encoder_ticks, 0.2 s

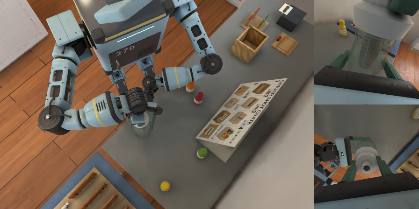R joints 98 36 -79 116 -89 99 -165, 393 -131 220, -1 0 -100, 90 -43 -1, 56. L joints 77 11 -109 112 -16 -67 93, 393 -131 100, 72 -60 -34, -64 -77 0, 93. Torso joints 495. Base. Camera 720 -220 1219, -32 17 -93, 47 88 0
3167,2457,1152,3367,1031,3177,173,56,2921,2169,812,3327,1870,1284,3102,93,495,0,0,2048

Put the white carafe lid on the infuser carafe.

3165,2458,1150,3366,1027,3175,171,46,2921,2169,812,3327,1870,1284,3102,84,495,0,0,2048
